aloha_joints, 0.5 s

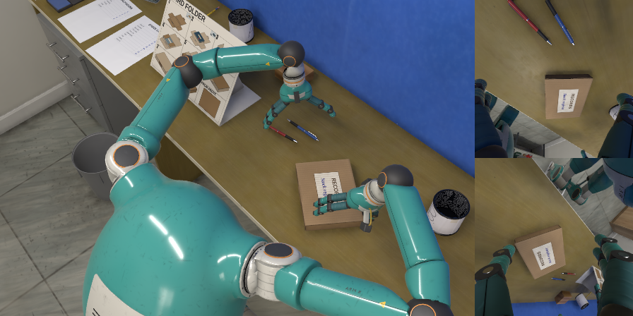R joints 90 114 -44 129 134 -76 -82, 356 -255 181, -6 40 -91, -54 75 37, 125, tips 0 -71 146, 12 71 147, -12 71 147. L joints 121 45 -64 79 -78 95 14, 558 18 163, -6 -19 -98, 65 -75 10, 126, tips 0 99 129, 12 -99 131, -12 -99 131. Torso joints 332. Base. Camera -272 -508 1302, 43 42 -80, 62 -78 -7
[2.111, 0.780, -1.121, 1.381, -1.365, 1.658, 0.245, 1.00, 0.000, 0.099, 0.129, 0.012, -0.099, 0.131, -0.012, -0.099, 0.131, 1.567, 1.992, -0.768, 2.254, 2.334, -1.325, -1.426, 0.99, 0.000, -0.071, 0.146, 0.012, 0.071, 0.147, -0.012, 0.071, 0.147, 0.332, 0.000, 0.000, 0.000]

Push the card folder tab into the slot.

[2.107, 0.790, -1.114, 1.382, -1.357, 1.660, 0.236, 1.00, 0.000, 0.103, 0.126, 0.012, -0.103, 0.129, -0.012, -0.103, 0.129, 1.570, 1.995, -0.763, 2.248, 2.341, -1.336, -1.429, 1.00, 0.000, -0.075, 0.146, 0.012, 0.074, 0.147, -0.012, 0.074, 0.147, 0.332, 0.000, 0.000, 0.000]
